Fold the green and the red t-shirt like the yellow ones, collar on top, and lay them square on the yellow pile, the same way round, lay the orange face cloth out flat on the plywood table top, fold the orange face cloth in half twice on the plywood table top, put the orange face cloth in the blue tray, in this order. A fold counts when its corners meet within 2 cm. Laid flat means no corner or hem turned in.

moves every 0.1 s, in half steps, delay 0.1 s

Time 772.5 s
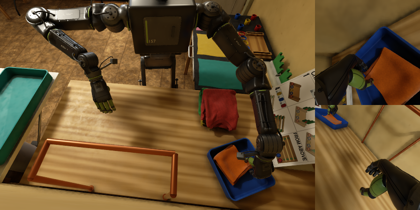C559 R445664351511599495533492406050t515514624i521579625m504580625r487580621l473582610e372602422 L606690283505595532472471591009t515470625i515436626m506456574r490460566l479461559e598621365

L503500495t500495500i501508500
L502500497t500495500i501508500
Lt500495500i501508500
Lt500495500i501508499
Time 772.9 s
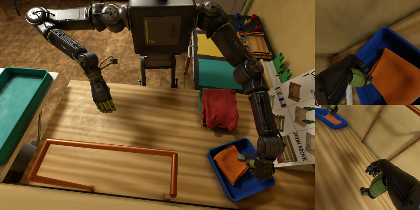C559 R445664351511599495533492406050t515514624i521579625m504580625r487580621l473582610e372602422 L607690282505595532472471591000t515465625i516444627m506456574r490460566l479461559e595621364

L503498502t500494500i501508498
Lt500493499i501507498
Lt500494499i500504499
Lt501484494i502516494m500500499r500500498l500500499
L499494504t503473489i505527488m500500497r500500497l500500498
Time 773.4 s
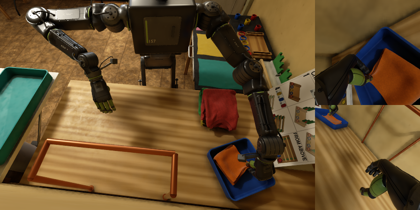C559 R445664351511599495533492406050t515514624i521579625m504580625r487580621l473582610e372602422 L607690282505595532472471591000t515463625i516446626m506456574r490460566l479461559e595621364

L500490507t504466483i507535481l500500497
L501484508m500500497r500500497
L500480510502500501500m500500497r500500497l501499497
L500478510m500500497r500500497
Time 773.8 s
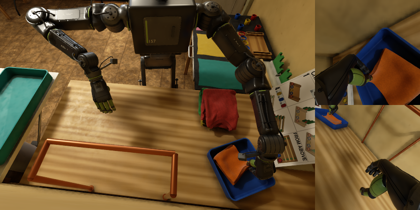C559 R445664351511599495533492406050t515514624i521579625m504580625r487580621l473582610e372602422 L607688283505595532472470591000t515462625i517448626m506456570r490460562l479461556e598620365

L499478512m500500497r500500497l501499498
L500478514m500500497r500500497l500500498
L498480516m500500497l500500498
L498482516m500500497r500499497l500500498
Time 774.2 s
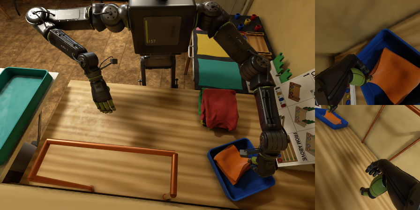C559 R445664351511599495533492406050t515514624i521579625m504580625r487580621l473582610e372602422 L607684286504595532472470591000t515462625i517448626m506456566r490460559l479460553e603618368

L498482516m500500497l500499498
L498484516m500499498
L498488516r499499499
L499492512m500499499l500499499
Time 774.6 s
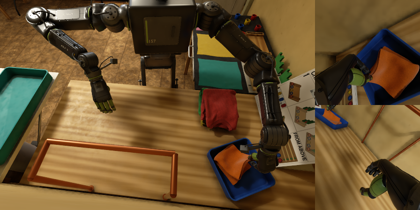C559 R445664351511599495533492406050t515514624i521579625m504580625r487580621l473582610e372602422 L606681289505595532472470591000t515462625i517448626m506456563r490459557l479459551e608617371

L500494507r499498499
hold
L499498502
hold
hold
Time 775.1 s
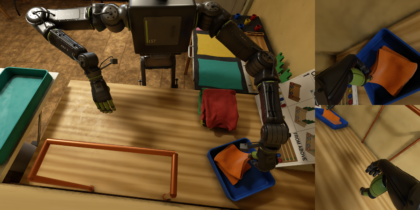C559 R445664351511599495533492406050t515514624i521579625m504580625r487580621l473582610e372602422 L606680289504595532472470591000t515462625i517448626m506455563r490458556l478458551e608617371

L500502503
L502506501
L503510500
L501512498
L504514498498500499500
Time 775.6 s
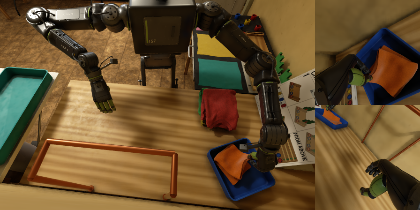C559 R445664351511599495533492406050t515514624i521579625m504580625r487580621l473582610e372602422 L606682289504594533472470591000t515462625i517448626m506455563r490458556l478458551e607618370

L504516498
L503516500
L501514498
L501514498
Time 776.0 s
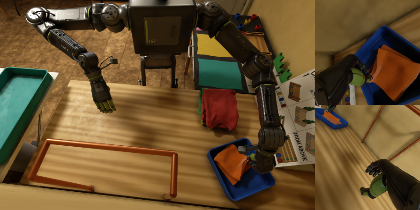C559 R445664351511599495533492406050t515514624i521579625m504580625r487580621l473582610e372602422 L607686288505595532472471591000t515462625i517448626m506455563r490458556l478458551e606620370

L501516498
L501516496
L502514494
L502510497
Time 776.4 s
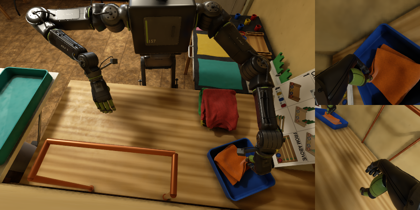C559 R445664351511599495533492406050t515514624i521579625m504580625r487580621l473582610e372602422 L607690287505595532472471591000t515462625i517448626m506455563r490458556l478458551e602622368

L503508500
hold
hold
hold
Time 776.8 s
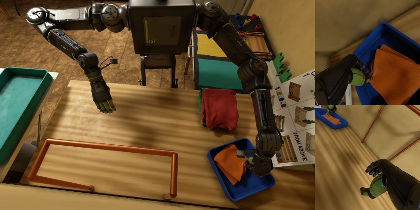C559 R445664351511599495533492406050t515514624i521579625m504580625r487580621l473582610e372602422 L607692286505595532472471591000t515462625i517448626m506455563r490458556l478458551e601622368

L500494503
L501488506
L501482506
L500480507e512486504
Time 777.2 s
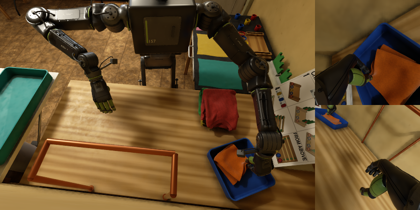C559 R445664351511599495533492406050t515514624i521579625m504580625r487580621l473582610e372602422 L608690287505595532472471591000t515462625i517448626m506455563r490458556l478458551e603621368

L500480507
L501480506
L498478503
L496478502
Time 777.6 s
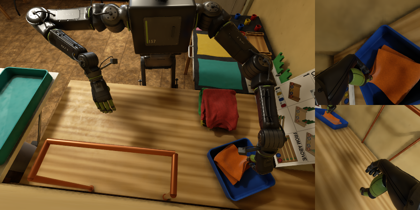C559 R445664351511599495533492406050t515514624i521579625m504580625r487580621l473582610e372602422 L607686287505595532472471591000t515462625i517448626m506455563r490458556l478458551e605619369

L493480503
L493480503
L491484499
L488488496
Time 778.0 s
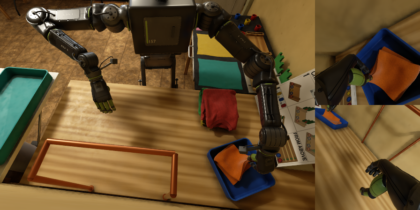C559 R445664351511599495533492406050t515514624i521579625m504580625r487580621l473582610e372602422 L606682287505595532472471591000t515462625i517448626m506455563r490458556l478458551e606617369

L486494492
L487496488
L487500488
L490504490
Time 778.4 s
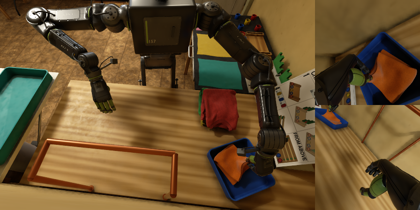C559 R445664351511599495533492406050t515514624i521579625m504580625r487580621l473582610e372602422 L603682284505595532472471591000t515462625i517448626m506455563r490458556l478458551e602617367

L495510494
L498512496
L499514494
L502516497
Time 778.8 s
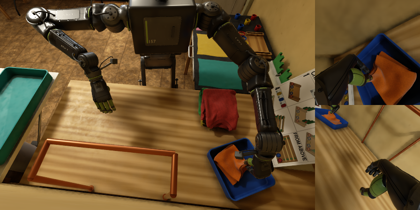C559 R445664351511599495533492406050t515514624i521579625m504580625r487580621l473582610e372602422 L602685283505595532472471591000t515462625i517448626m506455563r490458556l478458551e598619365

L506516499
L507514500
L507512500
L506508502
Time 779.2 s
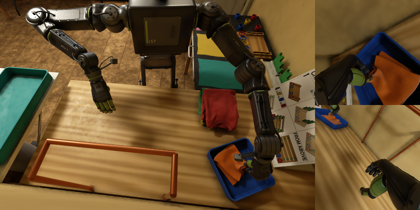C559 R445664351511599495533492406050t515514624i521579625m504580625r487580621l473582610e372602422 L603688282505595532472471591000t515462625i517448626m506455563r490458556l478458551e596620364

L503504502
hold
hold
hold
L504498505
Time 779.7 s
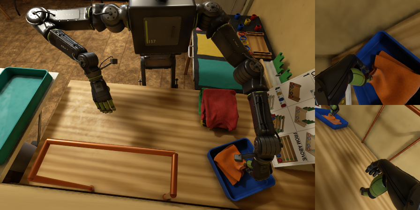C559 R445664351511599495533492406050t515514624i521579625m504580625r487580621l473582610e372602422 L603689282505595532472471591000t515462625i517448626m506455563r490458556l478458551e595621364

L507500507
L509502511
L509502511499500502500
L512504511
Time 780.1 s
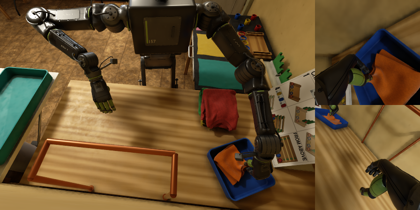C559 R445664351511599495533492406050t515514624i521579625m504580625r487580621l473582610e372602422 L605690283505595532472471591000t515462625i517448626m506455563r490458556l478458551e598621365

L510504510
L509502509
L507500507
L503498507
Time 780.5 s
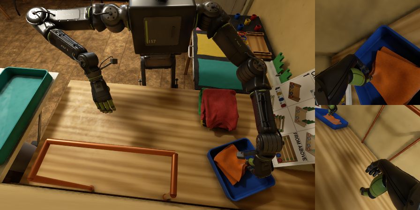C559 R445664351511599495533492406050t515514624i521579625m504580625r487580621l473582610e372602422 L607691285504595532472471591000t515462625i517448626m506455563r490458556l478458551e600622367

hold
L500498503
hold
hold
L501498498t504470486i506530484m500500501l500500501
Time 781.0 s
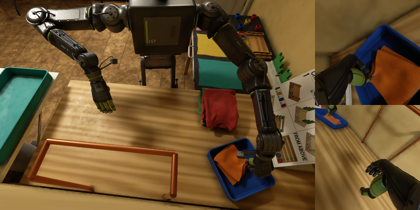C559 R445664351511599495533492406050t515514624i521579625m504580625r487580621l473582610e372602422 L607691285504595532472471591000t515462625i517448626m506455563r490458556l478458551e600622367

L501498496t502480492i503518492m500501504r500502502l501502502
L500496493500502500500t500505498i499493499m500501506r500502506l500501504
L504496491t500503500i499493500m500502508l501502505
L504496491t500515499i498480499m500501508l500501504
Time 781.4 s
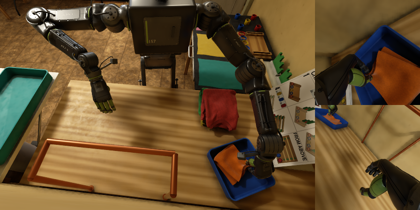C559 R445664351511599495533492406050t515514624i521579625m504580625r487580621l473582610e372602422 L607691283504595532473471592000t515465624i516443625m506456569r490460561l478460554e596622365

L504496491t500508500i498489499m500501504r500500502l500500502
L503496490t500515500i499485499m500500502r500500502l500500502
L501494491t500513500i500488500m500499501
L500492493i500490501r500500502e441488475
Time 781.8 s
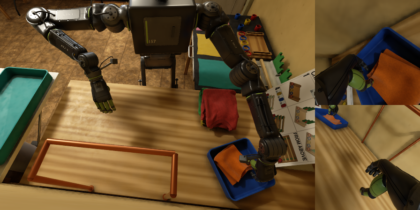C559 R445664351511599495533492406050t515514624i521579625m504580625r487580621l473582610e372602422 L608690280504595532473470592023t515480624i515426625m506457573r490460563l478460557e588621361

L498490496t500506500r500500502l501500502e432486478
L497490500r500500502e452492488
L498498506501500498500e482498497
Le499498502
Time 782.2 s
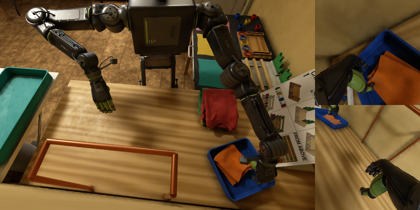C559 R445664351511599495533491406050t515514624i521579625m504580625r487580621l473582610e372602422 L607689279505595532473471592032t515486624i515421626m506456574r490460566l479461559e579619357

hold
hold
hold
L499500502498498499500e538508512
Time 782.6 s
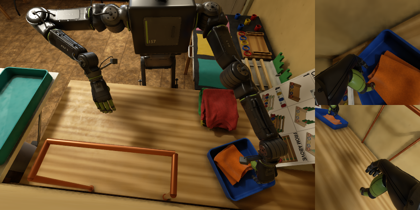C559 R445664351511599495533492406050t515514624i521579625m504580625r487580621l473582610e372602422 L608689279505595532472471592032t515486624i515421626m506456574r490460566l479461559e579619357

L495504507
L493510513499500502500
L493508513
L489504512497498500500
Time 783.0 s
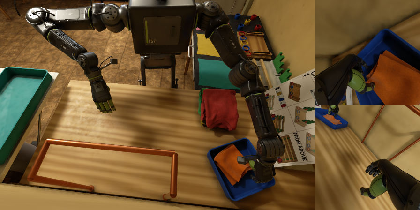C559 R445664351511599495533492406050t515514624i521579625m504580625r487580621l473582610e372602422 L606691280505595531472472592032t515486624i515421626m506456574r490460566l479461559e591621362

L491502513
L492502514
L494500515
L494498515
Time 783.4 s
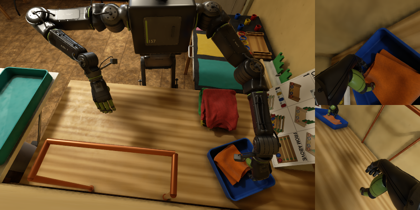C559 R445664351511599495533492406050t515514624i521579625m504580625r487580621l473582610e372602422 L604692283505595530471473592032t515486624i515421626m506456574r490460566l479460559e598621365

L496496517
L494496515
L496496517
L496494517498500499500
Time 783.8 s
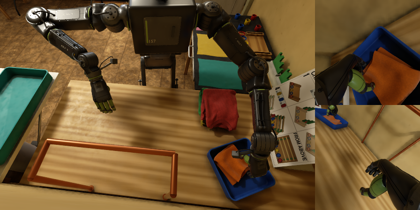C559 R445664351511599495533492406050t515514624i521579625m504580625r487580621l473582610e372602422 L603692286505595530471473592032t515486624i515421626m506456574r490460566l479460559e602621368

L495490514497500500500
L491490509497500500500
L488490503496500499500
L488492499494500498500
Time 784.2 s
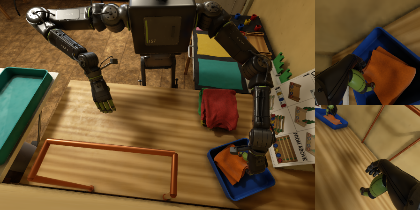C559 R445664351511599495533492406050t515514624i521579625m504580625r487580621l473582610e372602422 L601690287506596528471475592032t515486624i515421626m506456574r490460566l479460559e606621370

L490492497
L488494496496502499500
L486494495494500498500
L488496496
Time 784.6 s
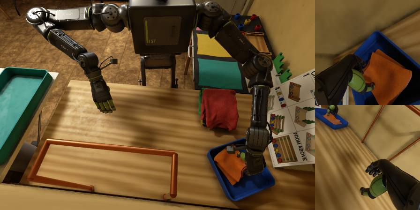C559 R445664351511599495533492406050t515514624i521579625m504580625r487580621l473582610e372602422 L599689286507597524471479593032t515486624i515421626m506456574r490460566l479461559e606620371

L487496493496500499500
L489496492494500498500
L490498493
L490498493496500499500
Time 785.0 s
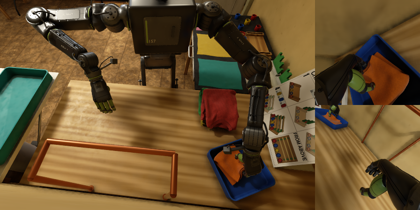C559 R445664351511599495533492406050t515514624i521579625m504580625r487580621l473582610e372602422 L596689284508597521470482594032t515486624i515421626m506456574r490460566l479460559e605621370

L491498491496500499500
L489498492496502499500
L490498493496500499500
L490498493497500498500
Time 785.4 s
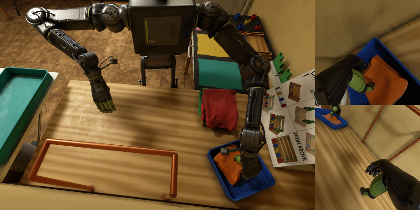C559 R445664351511599495533492406050t515514624i521579625m504580625r487580621l473582610e372602422 L594689282508598518470485594032t515486624i515421626m506456574r490460566l479460559e604621369

L492498494497500498500
L492496494
L493496495497500500500
L495496497
